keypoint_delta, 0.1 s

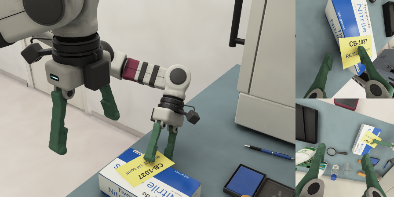R -97 272 393, 0 100 0, 60 0 80, 100. L 31 498 589, -24 78 -58, -55 -60 -58, 71. Camera 1460, 0 49 87, 100 0 0

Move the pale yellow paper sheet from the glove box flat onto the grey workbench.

R499500500 L500496500518515517472471469
